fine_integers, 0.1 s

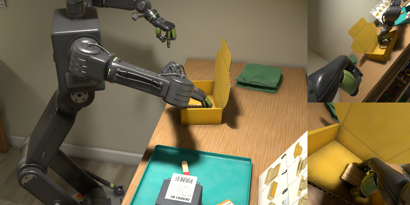R 472 -50 857, 0 0 -100, 99 -16 0, 63, tips 15 9 124, 21 87 126, 4 89 125, -12 90 122, -27 88 109. L 425 297 1022, 19 -18 -97, -70 67 -26, 0, tips 21 -44 81, 18 -48 125, 6 -43 74, -10 -40 67, -22 -38 60. Base. Camera 67 -1422 1732, 14 85 -50, 98 -17 -2
47152,-5019,85734,23955,20296,30,6346,1508,939,12447,2099,8698,12556,436,8873,12481,-1250,8995,12157,-2686,8805,10946,42507,29691,102180,-11817,27739,-3698,0,2148,-4417,8061,1764,-4794,12463,638,-4337,7425,-978,-3989,6657,-2205,-3829,5979,0,0,0

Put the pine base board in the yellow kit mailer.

47223,-5237,86868,23952,20264,19,5129,1573,1230,12440,2059,8602,12557,434,8740,12542,-1291,9037,12154,-2778,9153,10808,42549,29677,102160,-11815,27743,-3682,0,2146,-4429,8066,1719,-4783,12478,640,-4336,7415,-980,-3989,6648,-2203,-3830,5971,1,-3,-1
